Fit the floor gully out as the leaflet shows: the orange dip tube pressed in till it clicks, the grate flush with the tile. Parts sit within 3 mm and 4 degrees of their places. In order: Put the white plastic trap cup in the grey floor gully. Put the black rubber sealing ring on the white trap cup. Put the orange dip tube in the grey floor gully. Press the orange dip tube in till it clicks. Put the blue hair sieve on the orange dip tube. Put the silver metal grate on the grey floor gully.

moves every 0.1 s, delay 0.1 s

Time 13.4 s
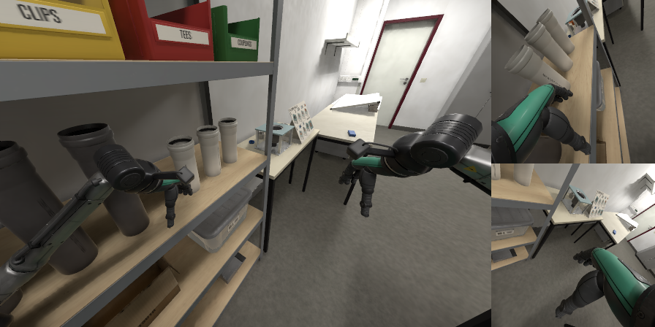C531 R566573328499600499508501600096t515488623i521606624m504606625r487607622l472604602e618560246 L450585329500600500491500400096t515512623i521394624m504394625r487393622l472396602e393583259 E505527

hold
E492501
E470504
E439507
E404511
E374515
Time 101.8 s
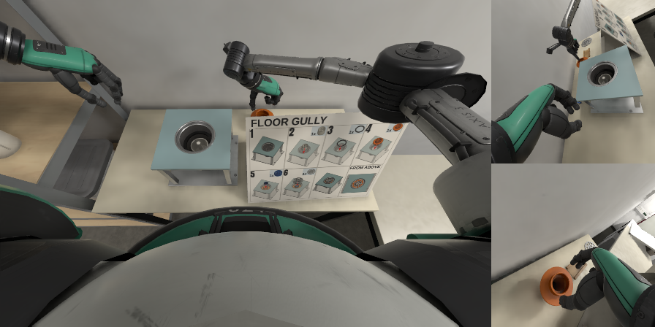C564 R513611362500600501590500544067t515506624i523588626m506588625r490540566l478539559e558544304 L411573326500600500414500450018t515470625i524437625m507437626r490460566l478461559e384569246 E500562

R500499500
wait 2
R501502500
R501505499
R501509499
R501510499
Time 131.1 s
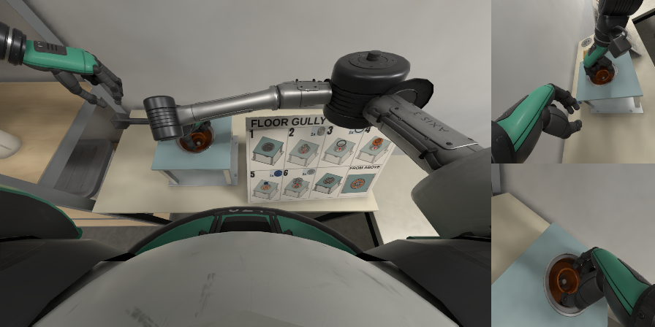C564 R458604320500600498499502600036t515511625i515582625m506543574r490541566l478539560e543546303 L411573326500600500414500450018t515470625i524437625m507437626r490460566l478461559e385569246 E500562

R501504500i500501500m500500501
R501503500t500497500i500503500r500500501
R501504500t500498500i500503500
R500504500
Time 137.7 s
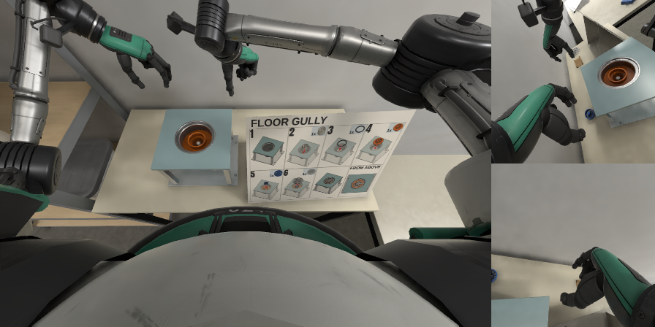C564 R492584355499600500544501590036t515511625i515582626m506543574r491540566l479539559e563536305 L429582353500600500402500482055t515488625i524418625m507418626r490460566l478461559e398565275 E500562

R549500504500516500500 L515512517501506500500
R549499505500516500500 L516516514500506500500
R549500504499517499500 L516520511500505500500
R550500504500517499500e525490492 L516522509500504500500
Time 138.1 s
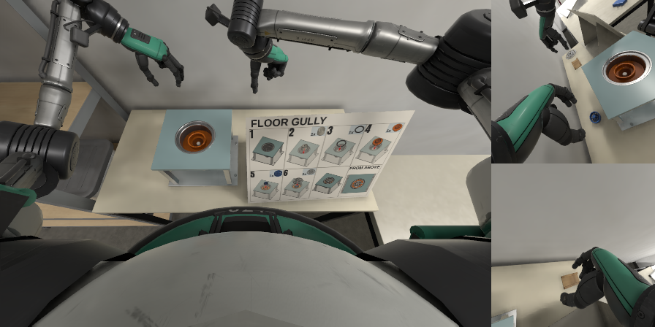C564 R511584357499600500563501577036t515511625i515582626m506543574r491540566l479539559e574534303 L435587360500600500400500491055t515488625i524418625m507418626r490460566l478461559e405563283 E500562

R550501504500516500500e525489491 L515522507501503500500
R550503503500515500500 L515523506501503500500
R549507503499514500500 L513523505501503500500
R548510503500513499500 L511524504
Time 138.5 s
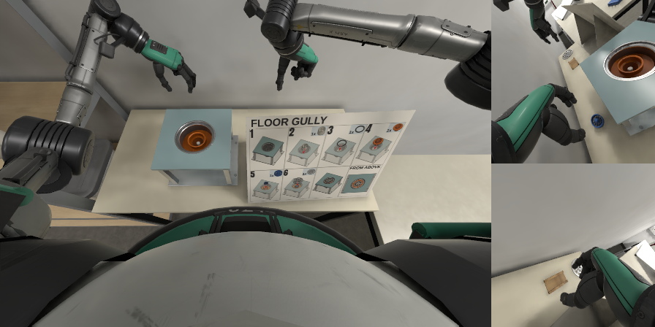C564 R532585359499600501579501561036t515511625i515582626m506543574r491540566l479539559e585531299 L441596363500600500400500496055t515488625i524418625m507418626r490460566l478461559e410564285 E500562

R548511504500512499500 L508525503500502500500
R548511504500511500500 L505527502
R548511504500511500500 L502526502
R548512503500511500500 L501528500
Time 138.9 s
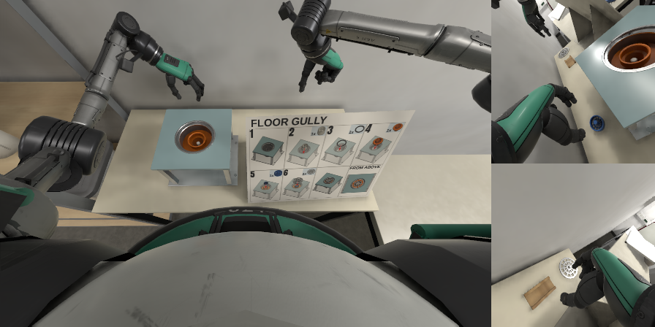C564 R551589360499600500588501547036t515511625i515582626m506543574r491540566l479539559e594532294 L445606365500600500400500499055t515488625i524418625m507418626r490460566l478461559e414566286 E500562

R548512503500511499500 L500528500
R547512502500511500500 L500529499
R546511503500510500500 L501528499
R543511503500510500500 L501526500
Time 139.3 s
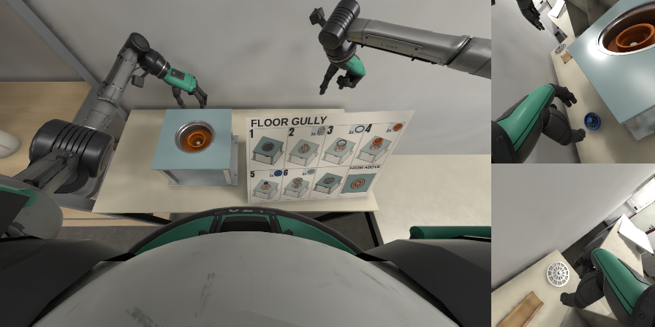C564 R570594362499600500594501533036t515511625i515582626m506543574r491540566l479539559e600534288 L445617365500600500400500499055t515488625i524418625m507418626r490460566l478461559e416568286 E500562

R539511503500509499500 L500523501
R530509502500507499500 L499518500
R523506501500505500500 L500514500
R513502500 L499507500
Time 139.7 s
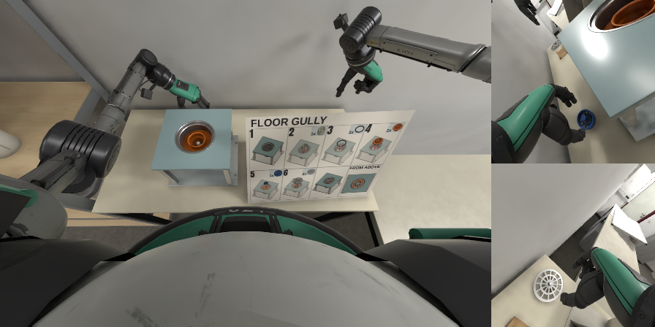C564 R585598363500600500598500521036t515511625i515582626m506543574r491540566l479539559e603535285 L445627365500600500400500499055t515488625i524418625m507418626r490460566l478461559e419569286 E500562

hold
hold
R499500500
hold
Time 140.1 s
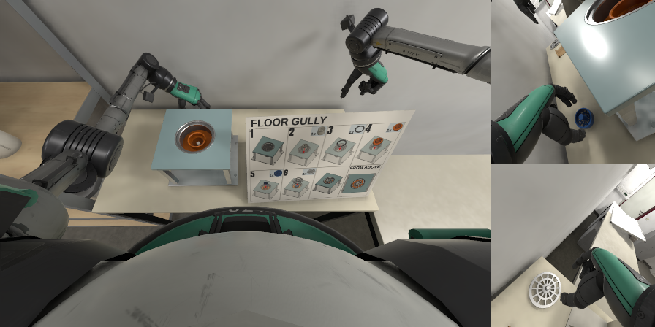C564 R589599363499600500598501519036t515511625i515582626m506543574r491540566l479539559e604535285 L445629365500600500400500499055t515488625i524418625m507418626r490460566l478461559e419569287 E500562

L500500500
L500502500
L500504499
L500505500
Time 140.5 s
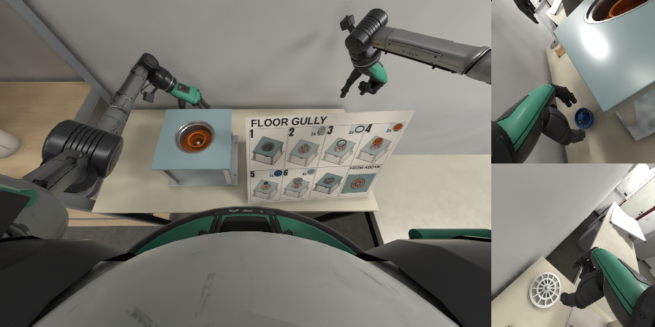C564 R589599363499600500598501519036t515511625i515582626m506543574r491540566l479539559e604535285 L445630365500600500400500499055t515488625i524418625m507418626r490460566l478461559e419569287 E500562

L500506500
L500506500
L500507500
L500507500
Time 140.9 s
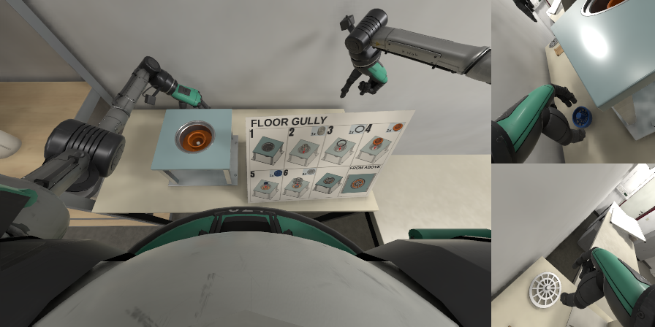C564 R589599363499600500598501519036t515511625i515582626m506543574r491540566l479539559e604535285 L445632365500600500400500499055t515488625i524418625m507418626r490460566l478461559e420569287 E500562

L500506500
L500506499
L500506499
L501506499
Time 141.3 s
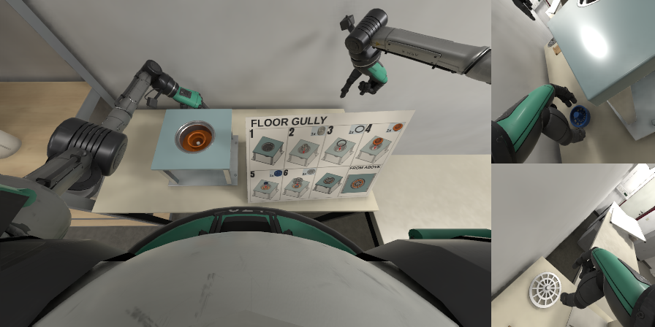C564 R589599364499600500598501519036t515511625i515582626m506543574r491540566l479539559e604535285 L445635365500600500400500499055t515488625i524418625m507418626r490460566l478461559e422569288 E500562

L501505500
L500504500
hold
hold
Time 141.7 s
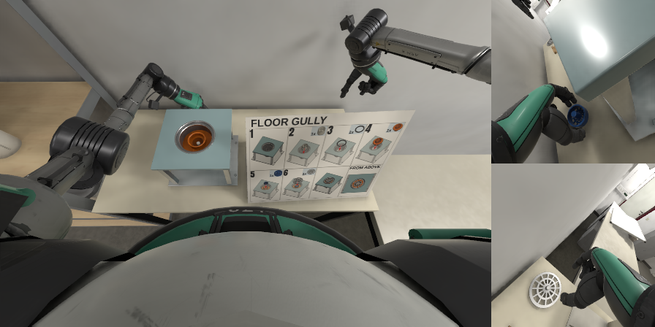C564 R589599364499600500598501519036t515511625i515582626m506543574r491540566l479539559e604535285 L445637365500600500400500499055t515488625i524418625m507418626r490460566l478461559e423568288 E500562

hold
Lt500493500i500505500m500505500
hold
Li500505500m500505500
Lt500495500i500505500m500506500
